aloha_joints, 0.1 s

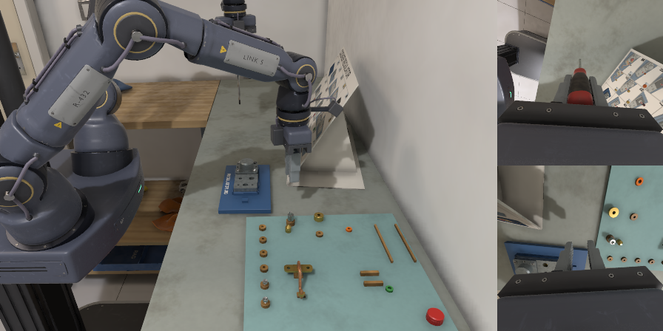R joints -22 52 -3 69 -18 67 18, 562 -38 942, 0 0 -100, 19 -98 0, 25. L joints 13 11 1 82 -20 83 96, 429 385 1102, 1 0 -100, 96 28 1, 29. Torso joints 505. Base. Camera 498 -761 1350, -4 88 -47, 100 2 -4
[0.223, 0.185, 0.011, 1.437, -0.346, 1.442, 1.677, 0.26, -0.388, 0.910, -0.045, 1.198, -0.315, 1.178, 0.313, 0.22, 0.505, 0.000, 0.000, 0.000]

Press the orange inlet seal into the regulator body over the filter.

[0.222, 0.184, 0.011, 1.437, -0.346, 1.443, 1.677, 0.01, -0.295, 0.973, -0.031, 1.027, -0.330, 1.254, 0.131, 0.22, 0.505, 0.000, 0.000, 0.000]
